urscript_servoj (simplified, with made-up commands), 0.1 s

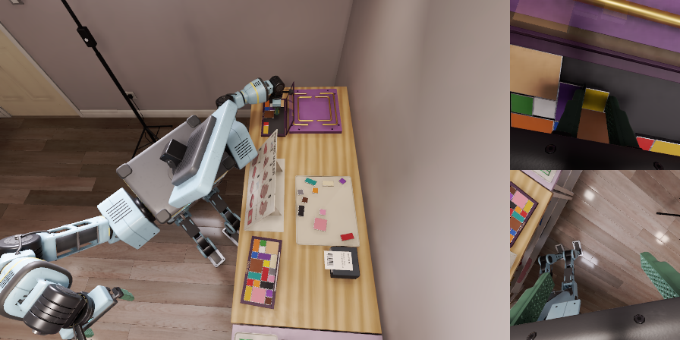R joints 25 134 31 89 138 -111 21, 358 -398 530, 0 0 -100, 0 -100 0, 110. L joints -41 25 83 81 69 -90 -29, -134 722 30, 0 0 -100, 68 -73 0, 28. Torso joints 413. Base. Camera 690 -109 1310, -41 30 -86, 69 72 -7
right: servoj([0.4366, 2.3368, 0.5324, 1.5567, 2.4006, -1.9401, 0.3746])
right: rq_move(0)
left: servoj([-0.7237, 0.4434, 1.4424, 1.4193, 1.2128, -1.5624, -0.5009])
left: rq_move(189)
set_torso([0.413])
set_base([0.000, 0.000, 0.0000])

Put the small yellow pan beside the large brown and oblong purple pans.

left: servoj([-0.7197, 0.4434, 1.4370, 1.4155, 1.2095, -1.5577, -0.5026])
left: rq_move(200)
set_base([0.000, 0.000, 0.0001])
